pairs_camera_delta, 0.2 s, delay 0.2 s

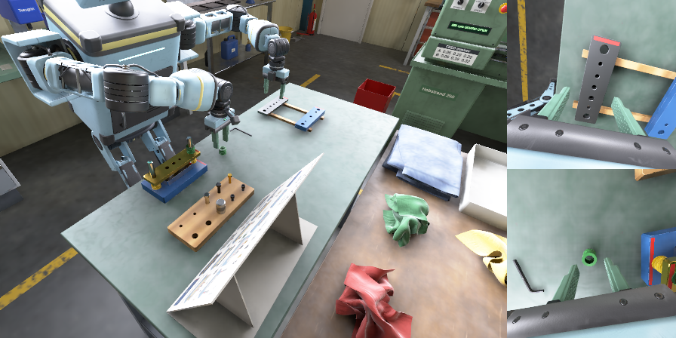R -123 -103 1014, -5 75 66, -55 53 -64, 46. L 96 -360 1278, -5 75 66, 82 41 -40, 74. Base. Camera 660, 4 -74 -67

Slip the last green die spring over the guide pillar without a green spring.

R: position x=+4 y=+14 z=+13 | L: position x=+0 y=+0 z=+0 | base forward=+0 left=+0 turn_left=+0.0
